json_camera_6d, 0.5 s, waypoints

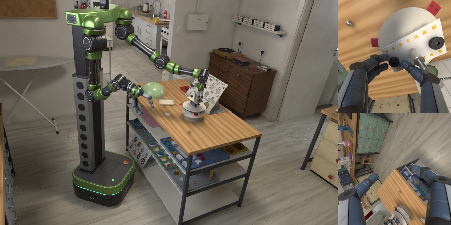R -141 -22 1663, 49 86 12, -80 39 46, 72, tips 0 -45 145, 12 44 147, -12 44 147. L 242 -106 2189, -8 91 41, -3 -41 91, 26, tips 0 22 145, 12 -21 146, -12 -21 146. Base. Camera 1093, 9 -88 -47
{"right": {"position": [-0.141, -0.022, 1.663], "rotation": [-0.347, 0.323, -0.881, -0.801, 0.387, 0.457], "gripper": 0.072, "thumb": [0.000, -0.045, 0.145], "index": [0.012, 0.044, 0.147], "middle": [-0.012, 0.044, 0.147]}, "left": {"position": [0.242, -0.106, 2.189], "rotation": [-0.996, -0.061, -0.061, -0.031, -0.408, 0.912], "gripper": 0.026, "thumb": [0.000, 0.022, 0.145], "index": [0.012, -0.021, 0.146], "middle": [-0.012, -0.021, 0.146]}, "base": [0.000, 0.000, 0.000]}

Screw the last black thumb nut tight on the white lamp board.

{"right": {"position": [-0.141, -0.023, 1.663], "rotation": [-0.347, 0.322, -0.881, -0.801, 0.387, 0.457], "gripper": 0.073, "thumb": [0.000, -0.045, 0.145], "index": [0.012, 0.044, 0.147], "middle": [-0.012, 0.045, 0.147]}, "left": {"position": [0.242, -0.107, 2.188], "rotation": [-0.996, -0.059, -0.069, -0.039, -0.409, 0.912], "gripper": 0.019, "thumb": [0.000, 0.018, 0.145], "index": [0.012, -0.017, 0.146], "middle": [-0.012, -0.017, 0.146]}, "base": [0.000, 0.000, 0.000]}
